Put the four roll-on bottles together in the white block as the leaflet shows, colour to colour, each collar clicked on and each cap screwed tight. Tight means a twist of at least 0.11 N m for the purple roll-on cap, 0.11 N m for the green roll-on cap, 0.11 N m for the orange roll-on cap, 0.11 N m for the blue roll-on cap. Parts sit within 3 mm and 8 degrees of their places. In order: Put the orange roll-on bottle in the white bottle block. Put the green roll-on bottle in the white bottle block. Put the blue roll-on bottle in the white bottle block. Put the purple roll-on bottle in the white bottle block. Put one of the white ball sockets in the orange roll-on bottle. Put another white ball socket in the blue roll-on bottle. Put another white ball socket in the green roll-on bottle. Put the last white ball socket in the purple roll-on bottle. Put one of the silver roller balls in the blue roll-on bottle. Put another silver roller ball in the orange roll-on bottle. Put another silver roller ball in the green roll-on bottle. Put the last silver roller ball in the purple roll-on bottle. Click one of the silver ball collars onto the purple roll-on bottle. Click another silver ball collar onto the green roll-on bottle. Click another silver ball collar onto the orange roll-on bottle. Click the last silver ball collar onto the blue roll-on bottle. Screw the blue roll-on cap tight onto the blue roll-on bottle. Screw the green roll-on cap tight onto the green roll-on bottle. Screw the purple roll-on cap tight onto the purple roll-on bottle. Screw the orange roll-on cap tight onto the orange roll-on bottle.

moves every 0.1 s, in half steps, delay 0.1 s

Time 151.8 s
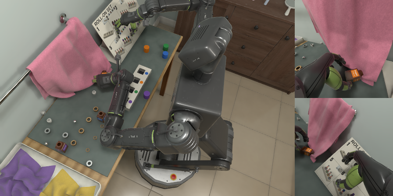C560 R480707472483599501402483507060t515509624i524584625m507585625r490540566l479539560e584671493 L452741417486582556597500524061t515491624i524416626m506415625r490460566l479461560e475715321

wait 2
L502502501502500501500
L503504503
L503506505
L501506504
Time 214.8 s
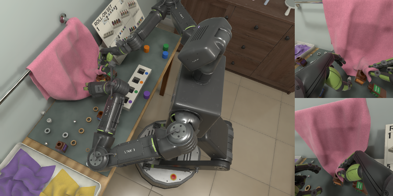C560 R452716416461571441417500555000t517536626i525550626m506548625r490543556l478542551e538670490 L449720392488580558598500521061t515491624i524415626m507415625r490459566l479461559e468702296

hold
hold
hold
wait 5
L502498499502498501500t500501500i500499500m500499500
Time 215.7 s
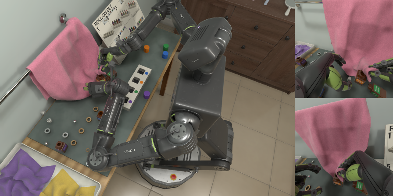C560 R452716416461571441417500555000t517536626i525550626m506548625r490543556l478542551e538670490 L449720392488580558598500521061t515491624i524415626m507415625r490459566l479461559e468702296

L504500501504494501500
L507504504505490503500
L511506507507486504500
L514506510511484505500
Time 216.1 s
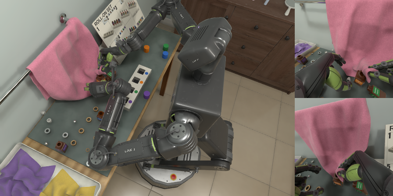C560 R452716416461571441417500555000t517536626i525550626m506548625r490543556l478542551e538670490 L450721392483578560597501526062t515492624i524415626m507415625r490459566l479461559e469704297

L514508510513482507500
L513508507513482507500
L513506507513480505500
L514506510513480505500
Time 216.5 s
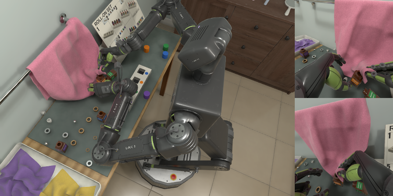C560 R452716416461571441417500555000t517536626i525550626m506548625r490543556l478542551e538670490 L452722395471572564592502539063t515492624i524414626m507415625r490459566l479461559e471709303

L515506512513480507500e507516535
L513506512511480507500
L512504511511482507500
L512508511513482505500
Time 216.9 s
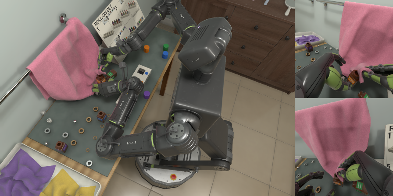C560 R452716417461571441417500555000t517536626i525550626m506548625r490543556l478542551e538670490 L454724398459564564585502552063t515492624i524414626m507415625r490459566l479461559e473713310

L509510515513480505500
L505514520511482505500e525530540
L500518525511484505500e534538536
L492522525507490504500e534538528
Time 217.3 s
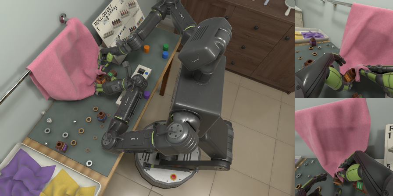C560 R452716416461571441417500555000t517536626i525550626m506548625r490543556l478542551e538670490 L455726402448557563577500563063t515492624i524414626m507415625r490459566l479461559e477718318

L486522523e528528518
L483520518
L483514516
R501498498 L489510512
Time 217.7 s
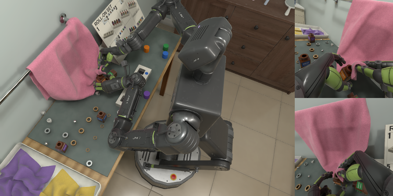C560 R452716416461571441417500555000t517536626i525550626m506548625r490543556l478542551e538670490 L451731407445555563575500566063t515492624i524414626m507415625r490459566l479461559e483724322

L494504507
hold
hold
hold
hold
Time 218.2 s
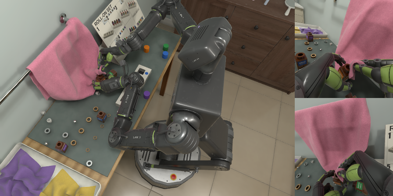C560 R451716417461571441417500555000t517536626i525550626m506548625r490543556l478542551e538670490 L450732409445555563575500566063t515492624i524414626m507415625r490459566l479461559e483724323

hold
L505502495t500495500i500504500m500505500
L508504492
Lt500495500i500504500m500505500
Lt500496500i500505500m500505500
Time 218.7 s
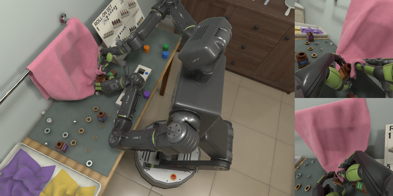C560 R451716417461571441417500555000t517536626i525550626m506548625r490543556l478542551e538670490 L450733408445555563575500566055t515488624i524418626m507419625r490459566l479461559e483725323

Lt500496500i500505500m500505500
Lt500496500i500505500m500505500
Lt500496500i500506500m500504500
L503498497t500496500i500506500m500504500
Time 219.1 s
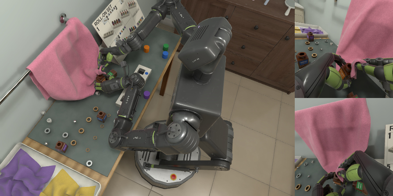C560 R451716417461571441417500555000t517536626i525550626m506548625r490543556l478542551e538670490 L450733408445555563575500566045t515484624i524423626m507424625r490459566l479461559e483725323

Lt500496500i500506500m500504500
Lt500496500i500506500m500504500
Lt500501500i500501500m500504501
Lm500504500
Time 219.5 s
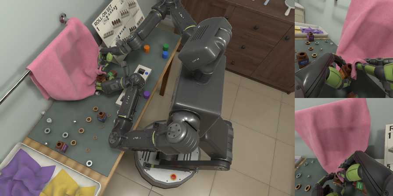C560 R451716417461571441417500555000t517536626i525550626m506548625r490543556l478542551e538670490 L451733408445555563575500566038t515481625i524428626m506429625r490459566l479461559e483725323

Lm500505500
Lt500498500i500503500m500501500
Lt501481497i499510498m500507498r500500499l500500499
Lt502465490i498518495m499514494r500500497l500500497
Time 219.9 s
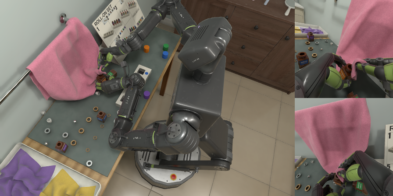C560 R451716417461571441417500555000t517536626i525550626m506548625r490543556l478542551e538670490 L451733408445555563575500566038t515483625i524429626m507432626r490459566l479461559e483725323

Lt504456482i497523492m499520490l501500497
Lt504458483m499521490r500500497
Lt505458483i497524492m499523490r500500497l501499498
Ll500500498
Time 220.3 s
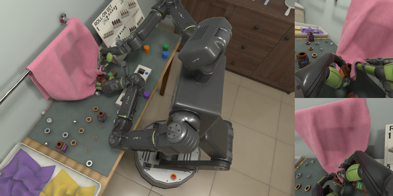C560 R451716417461571441417500555000t517536626i525550626m506548625r490543556l478542551e538670490 L451733408445555563575500566032t515479624i524430626m507432625r490459563l479461556e483725323

R503494497 Lr500500497l500500498
R502492499 Lr500500497l500500498
R501490498
R500488500 Lr500499497l500499498
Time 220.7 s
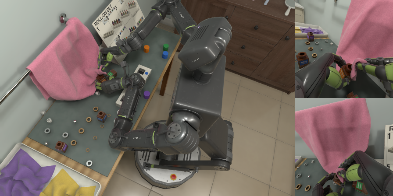C560 R452716417461571441417500555000t517536626i525550626m506548625r490543556l478542551e538670490 L451733408445555563575500566032t515479624i525431626m508432625r490459559l479460554e483725323

R499488498
R499488498
R501486498 Lt506458483r499499498l500499499
R501482498
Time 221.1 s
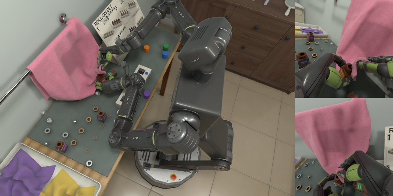C560 R451714417461571441417500555000t517536626i525550626m506548625r490543556l478542551e538669490 L451733408445554563575500566032t515479624i525431626m508432625r490459557l479459552e483725323

R502482499
R502482499e504486501
R500482500
R498482499
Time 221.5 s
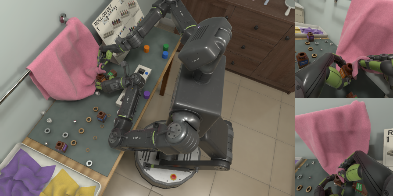C560 R451712417461571441417500555000t517536626i525550626m506548625r490543556l478542551e538667490 L451732408445554563575500566033t517479624i525431626m508433625r490458556l478459551e483725323

R500482500
R500480500
R502478501
R502478501
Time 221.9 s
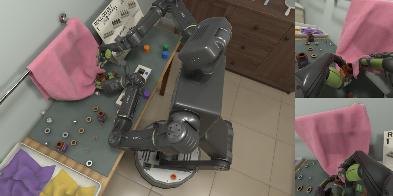C560 R451710417461571441417500555000t516536626i525550626m506548625r490543556l478542551e538666489 L451732408445554564576500566033t519479625i525431626m508433625r490458556l478459551e483725323

R501478502 Lt501457482m497521490r500499500
R501480502
R502480501
R504484501
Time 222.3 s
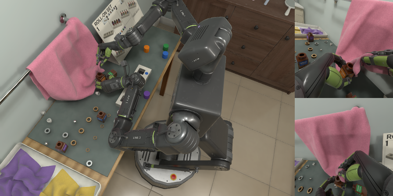C560 R450707417461571441417500555000t516536626i525550626m506548625r490543556l478542551e539665490 L451732408445554563575500566032t519479624i524430626m507433625r490457556l478459551e483725323

R506498500
hold
L501496498
hold
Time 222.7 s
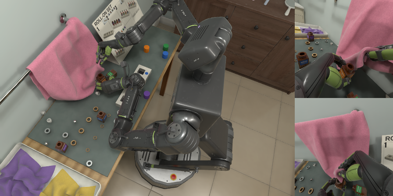C560 R451706418461571441417500555000t516536626i525550626m506548625r490543556l478542551e540664490 L451733408445555563575500566032t517479624i524431626m507433625r490457556l478459551e484725322

R501500496500500500500 Lt502457482
hold
hold
R502498499
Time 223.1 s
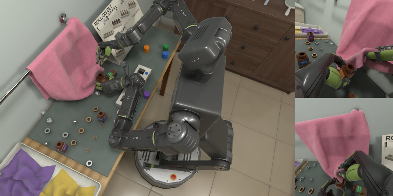C560 R451706417461571441417500555000t516536626i525550626m506548625r490543556l478542551e539664490 L451733408445555563575500566032t514479624i524431626m507432625r490457556l478459551e483725323

hold
hold
hold
L507496496
L517496492500504500500t507458483
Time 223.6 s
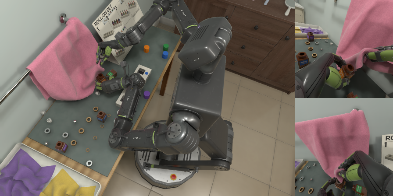C560 R451706418461571441417500555000t516536626i525550626m506548625r490543556l478542551e540664490 L451733408445555563575500566032t513479624i524431626m507432625r490457556l478459551e483725323

L528494487500510500500
L539490483500514500500
L548488483501520498500
L551490488501526498500e493500465
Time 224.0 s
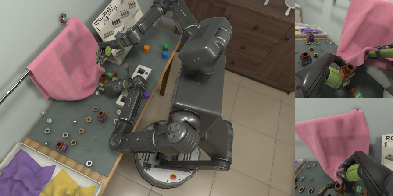C560 R451706418461571441417500555000t516536626i525550626m506548625r490543556l478542551e540664490 L456732406449555566579500561032t514479624i524431626m507432625r490457556l478459551e484726319

L544496497501530498500
L534498503501530498500
L529500508501530498500
L528498511500530500500e488488474
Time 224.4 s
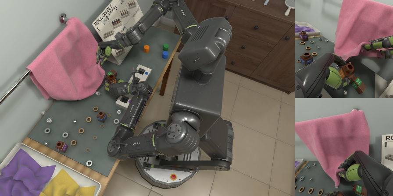C560 R451706418461571441417500555000t516536626i525550626m506548625r490543556l478542551e540664490 L466731406465556575590499543032t514479624i524431626m507432625r490457556l478459551e483726312

L528498513500532500500
L528498513501532498500
L528500511501530498500t507457482
L528500511501530498500e486482476
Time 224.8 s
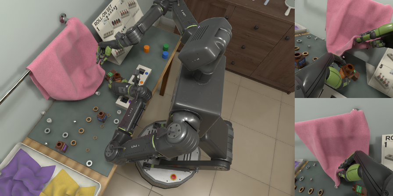C560 R451706418461571441417500555000t516536626i525550626m506548625r490543556l478542551e540664490 L473732409484556581598498521032t514479624i524431626m507432625r490457556l478459551e481724306

L528500511501532498500
L526500513501532498500
L526500513501530498500
L526498513501530498500e485478488
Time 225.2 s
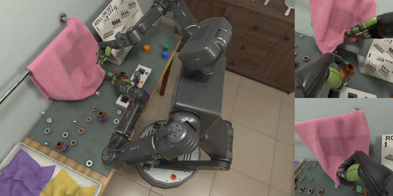C560 R451706418461571441417500555000t516536626i525550626m506548625r490543556l478542551e540664490 L479732413504556583600496498032t515479624i524431626m507432625r490457556l478459551e478720302

L528498513501530498500
L529500514501530498500
L529502514501532498500e485474496
L528502513500532500500
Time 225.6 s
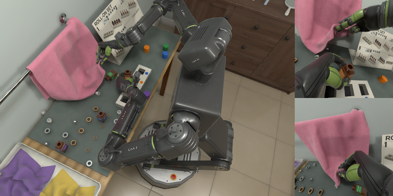C560 R451706418461571441417500555000t516536626i525550626m506548625r490543556l478542551e540664490 L486733416523556580597495475032t515479624i524431626m507432625r490457556l478459551e475716300

L528502513500530500500
L528500513501530498500
L524504512501528498500
L522508510501522498500e485474511
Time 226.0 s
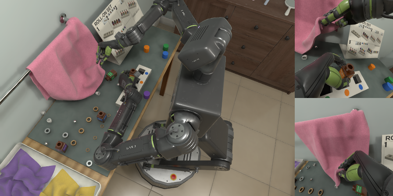C560 R451706418461571441417500555000t516536626i525550626m506548625r490543556l478542551e540664490 L492734420541555572588494454032t515479624i524431626m507432625r490457556l478459551e472711300

L513512505500512500500
L504514501500504500500
L502510499
hold
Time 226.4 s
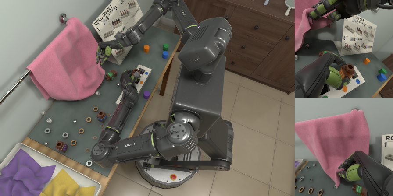C560 R451706418461571441417500555000t516536626i525550626m506548625r490543556l478542551e540664490 L495737421549555567583494445032t515479624i524431626m507432625r490457556l478459551e470708302

hold
hold
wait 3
L501500496501500502500
L502502494501498504500
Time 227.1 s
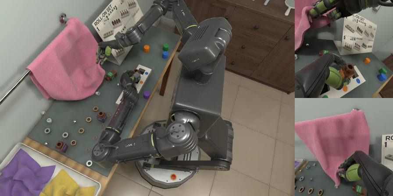C560 R451706418461571441417500555000t516536626i525550626m506548625r490543556l478542551e540664490 L496737421549555567583494445032t515479624i524431626m507432625r490457556l478459551e470708302

L502504494498498506500
L502506494499498504500
L503508497499498502500
L501508496499498502500
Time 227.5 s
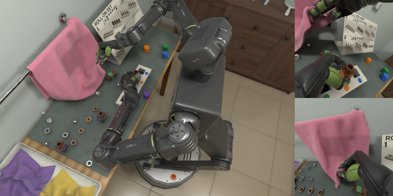C560 R451706418461571441417500555000t516536626i525550626m506548625r490543556l478542551e540664490 L496739420547557568584496446032t515479624i524431626m507432625r490457556l478459551e471710301

L501506498
L501508498
L501508498
L501498498
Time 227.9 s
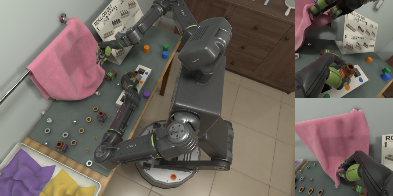C560 R451706418461571441417500555000t516536626i525550626m506548625r490543556l478542551e540664490 L496741421546557568584497446032t516479624i524431626m507432625r490457556l478459551e472712301

hold
hold
hold
hold
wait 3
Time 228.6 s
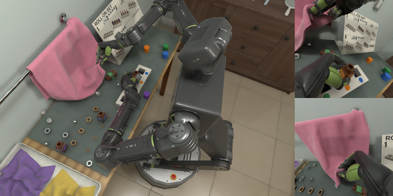C560 R451706418461571441417500555000t516536626i525550626m506548625r490543556l478542551e540664490 L495740421546557568584496446032t516479624i524431626m507433625r490457556l478459551e472712301

L501498496
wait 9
L502496499
L503496497504500501500
L503496497508500500500
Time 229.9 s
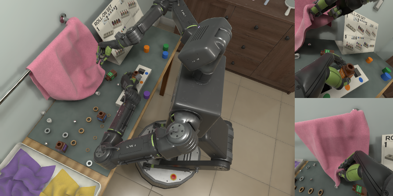C560 R451706418461571441417500555000t516536626i525550626m506548625r490543556l478542551e540664490 L495740420546557568584496446032t516479624i524431626m507433625r490457556l478459551e472712301

L503498497508500500500
L503498497
L503500497502500501500
L502504499
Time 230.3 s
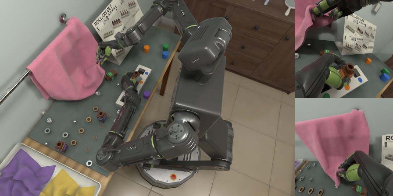C560 R451706417461571441417500555000t516536626i525550626m506548625r490543556l478542551e540664490 L496740420545555570584499446032t516479624i524431626m507433625r490457556l478459551e474714299

L501506498
L501498498
hold
L502498499
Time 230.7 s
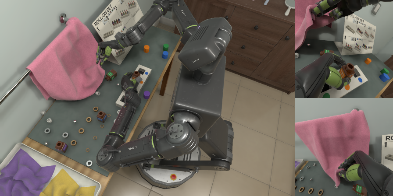C560 R451706417461571441417500555000t516536626i525550626m506548625r490543556l478542551e540664490 L496740420545554571584500446032t516479624i524431626m507433625r490457556l478459551e474715299

hold
hold
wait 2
L501496498
L500496500
